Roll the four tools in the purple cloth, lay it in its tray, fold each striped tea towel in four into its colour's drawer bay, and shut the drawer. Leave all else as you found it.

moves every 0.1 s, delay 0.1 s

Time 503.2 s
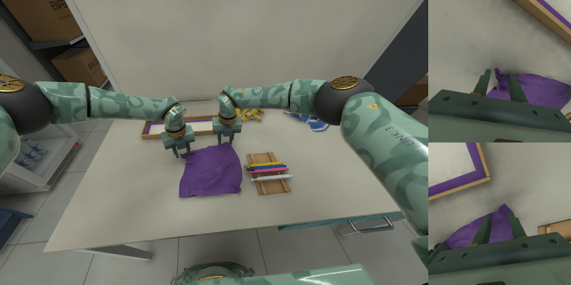C548 R512625357500600499600500506038e562542313 L467624342501600500593499537038e420535299 E494549

R501505501500497500500 L500506500
R501502500 L500502500
hold
hold
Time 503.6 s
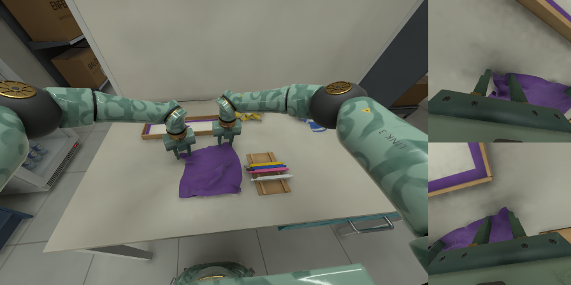C548 R512627357500600500600500510038e562543313 L467627342501600500593499536038e421536299 E494549

L500500500
R500501500 L500501500
R500503500 L500502499
R500503499 L500503499
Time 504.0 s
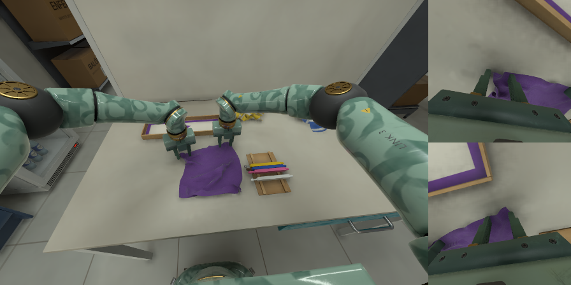C548 R512627357500600500600500510038e561543313 L467627342501600500593499536038e421536299 E494549

R500504499 L500504499
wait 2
L500503499
R500503499500500500495 L500503499500501500495
hold
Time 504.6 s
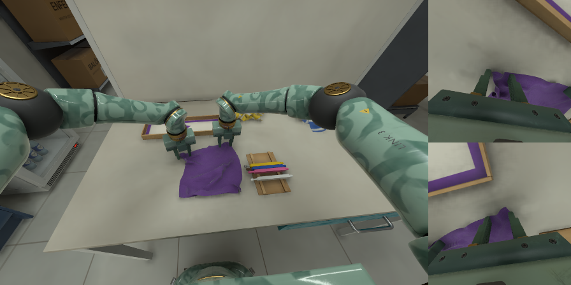C548 R512627358500600500600500510038e561543313 L467627343501600500593499536038e420536299 E494549

R499503499500500500494 L501503500499500501492
hold
R499503500500500500497 L500503500500500501497
R498503500 L500503500
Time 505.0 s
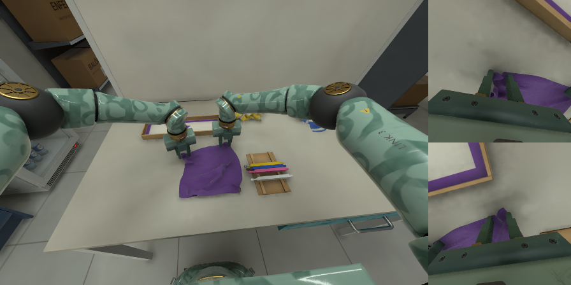C548 R512627358500600500600500509028e561543313 L467627343501600500593499536028e421537299 E494549

R498503499499500500495 L500503500500500500495
L501503500
R499503499500500500496 L500503500499500501496
hold
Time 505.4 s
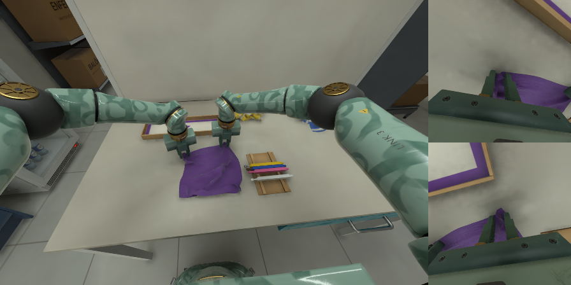C548 R511627358500600500600501509020e561544313 L468627343501600501593498536020e421537299 E494549

R499503500500500500495 L500503499500500500496
L500503500500500500500
R499504500500500500497 L500503500499500500497
R498503499
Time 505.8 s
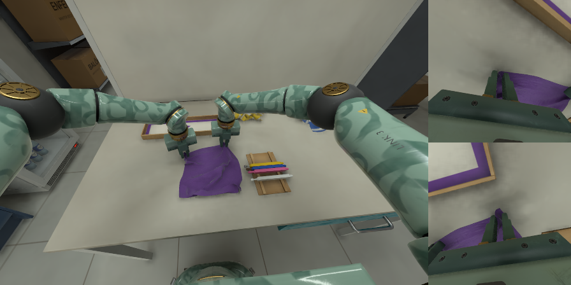C548 R511627357499600500600501509012e560544313 L468627343501600501593498536012e421537299 E494549

R498503499500499500497 L500504500500500501497
L501503500
hold
R499504500
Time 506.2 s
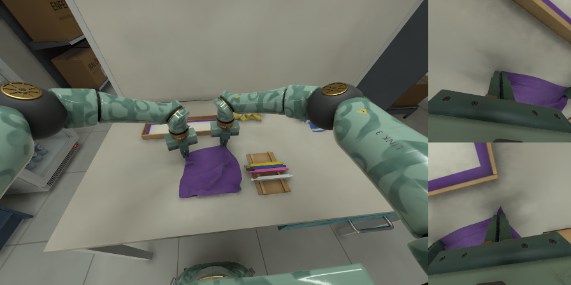C548 R510627357499600500599501510005e560544313 L469627343501600501593499536004e422537300 E494549

L500503500
R499503500 L500503500499500500495
hold
hold
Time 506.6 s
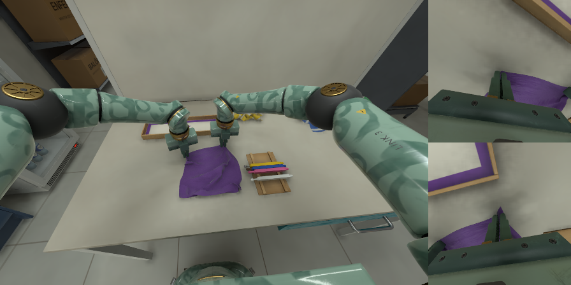C548 R510627357499600500599501510004e559544313 L469627343501600500593499536002e422537300 E494549

hold
L500504500
hold
R500503499500500500495
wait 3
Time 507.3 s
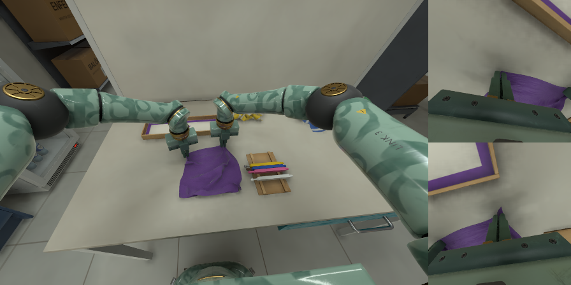C548 R510627357499600500599501510002e560544313 L469627343501600500593499536002e423537300 E494549

hold
R499500499 L498500499500501500500
R498496497 L496496499
R497490495 L494491499500502500500
R496484494499501499500 L494485498500503501500
R496482492 L493482497500504501500
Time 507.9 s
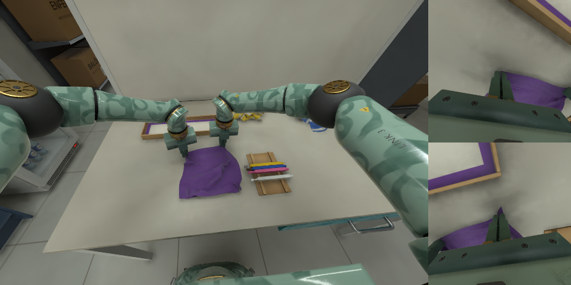C548 R509625356499600500599501510002e560542313 L468625343501600500594499534002e421535299 E494549

R495480492 L492480497500504500500
R495479491 L492479497500504500500
R496478491 L493478496499504501500
R498478491 L494477496499503501500
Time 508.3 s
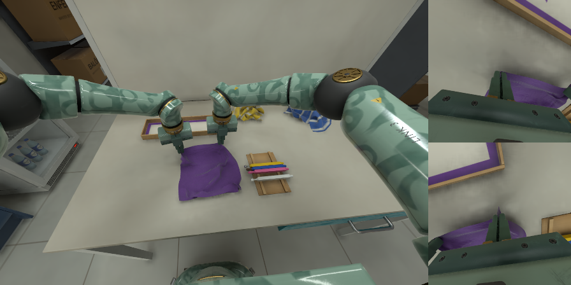C548 R506616352500600500600500509002e561535313 L464616342501600501596499527002e416528297 E494549

R499477491 L496477497500503500500
R500476489 L497477495500503500500
R501474487 L498475494500503501500
R501471486 L500473492500502501500
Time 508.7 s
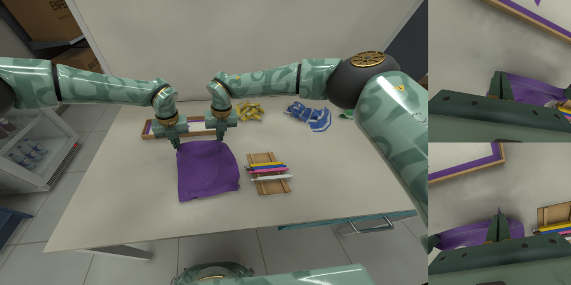C548 R505606348500600500600500509002e564528312 L463606340501600500597499523002e413521295 E494549

R501468485 L500470489499502501500
R501466483 L498466487499502500500
R501465482 L498463485500503500500
R501463480 L499462483
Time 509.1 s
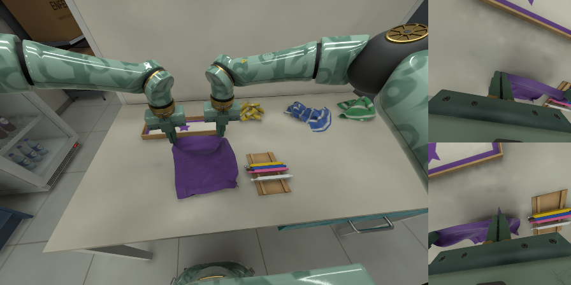C548 R505595343500600500600500509002e567521310 L463595336501600500598499520002e411515292 E494549

R502462479 L499462481499502501500
R502461479 L500462480499503501500
R501461479 L500462480
R501463479 L500462481500502500500
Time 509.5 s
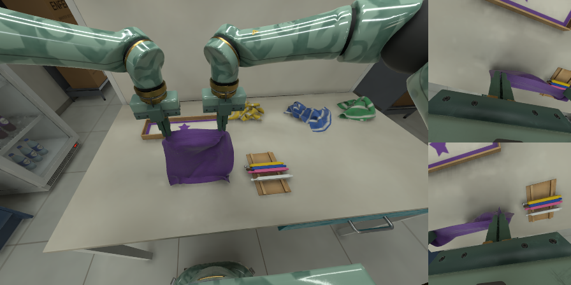C548 R506579335499600500600501509002e571511307 L463579329501600500599499516002e407505286 E494549

R501464479 L501463481500502500500
R501466480 L501466482499502501500
R501468481 L500469483499502501500
R501471483 L500471484e499483486
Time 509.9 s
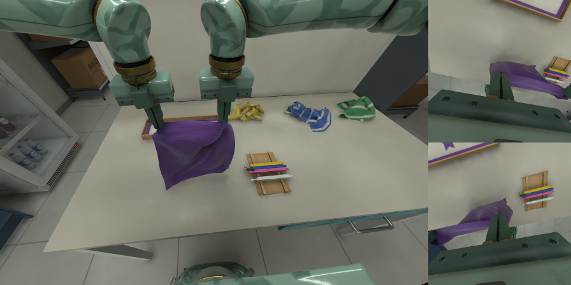C548 R506564326500600500600500509002e574502303 L463564321501600501599499513002e405497279 E494549

R501474485 L501473486500501500500e501484487
R502477487 L502477488
R502481490 L501482489500501501500
R501487493 L500488492
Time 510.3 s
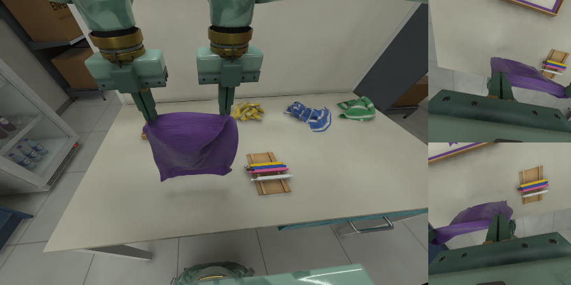C548 R506553320500600500600500509002e575496299 L464553315501600501599499511002e404491274 E494549

R501492495 L500493495
L500496498
hold
L499499500500500500500
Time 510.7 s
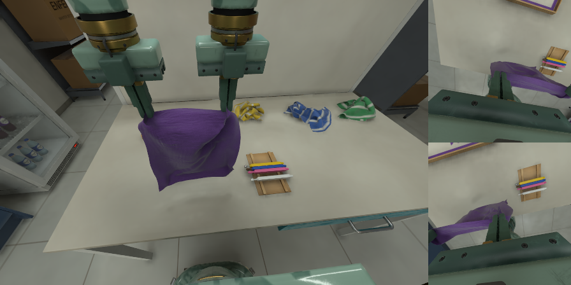C548 R506549318500600499600500509002e575494297 L464549313500600500599500510002e404489272 E494549

L499500500
hold
hold
hold
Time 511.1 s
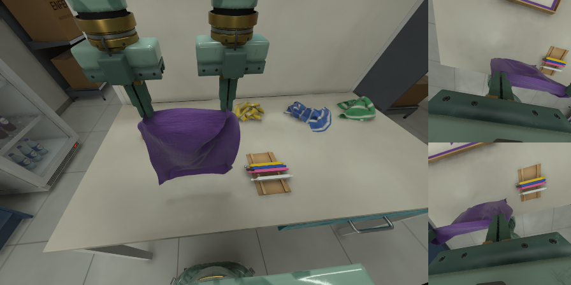C548 R506549318500600499600500509002e575494297 L464549313501600500599499510002e404489272 E494549

hold
hold
hold
hold
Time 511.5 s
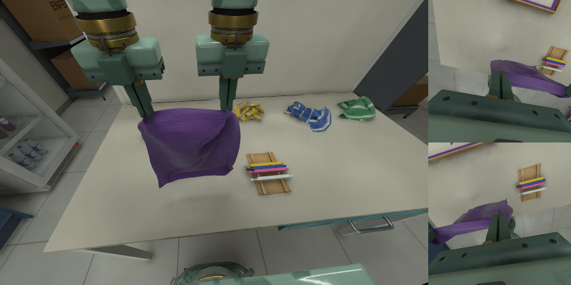C548 R506549318500600499600500509002e575494297 L464549313501600500599499510002e404489272 E494549

hold
hold
hold
hold
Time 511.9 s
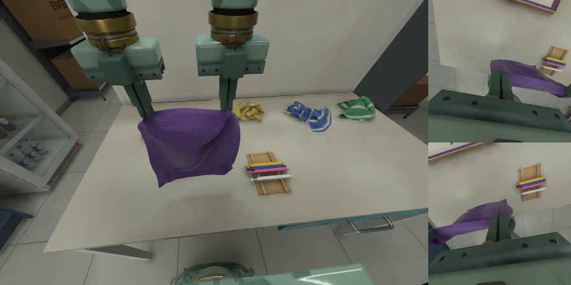C548 R506549318500600499600500509002e575494297 L464549313501600500599499510002e404489272 E494549

hold
hold
hold
hold
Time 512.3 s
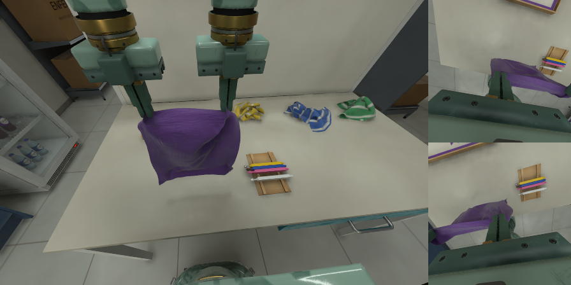C548 R506549318500600499600500509002e575494297 L464549313501600500599499510002e404489272 E494549

hold
hold
hold
R501500493 L501501494
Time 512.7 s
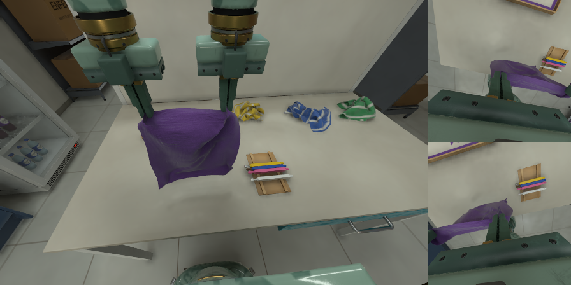C548 R506549318500600499600500509002e575494297 L464549313501600500599499510002e404489272 E494549

R501501487 L501502487
R502502481 L501502481
R502503478 L501503478
R503504476 L501505477
